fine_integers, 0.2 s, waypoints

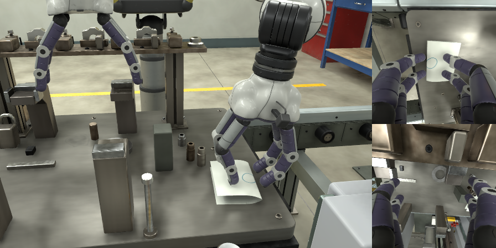R 720 -207 332, 0 0 -100, -7 100 0, 202, tips 29 -117 235, 29 116 235, -29 116 235, -29 -116 235. L 933 156 147, -1 -13 -99, -8 -99 13, 51, tips 30 39 235, 29 -38 235, -29 -38 235, -29 38 235. Camera 1518 -96 572, -88 15 -44, 17 99 0
71988,-20684,33225,1149,-31389,0,20170,2948,-11659,23465,2948,11636,23472,-2948,11636,23472,-2948,-11635,23473,93293,15589,14729,30106,-1282,-59,5148,2951,3878,23511,2948,-3831,23486,-2948,-3833,23504,-2948,3844,23506

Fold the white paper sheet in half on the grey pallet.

71979,-20711,33226,1147,-31390,-4,20170,2948,-11659,23465,2948,11634,23473,-2948,11634,23473,-2948,-11634,23473,93289,15982,14766,31367,-1334,-11,6152,2951,4339,23503,2948,-4383,23479,-2948,-4385,23497,-2948,4398,23499
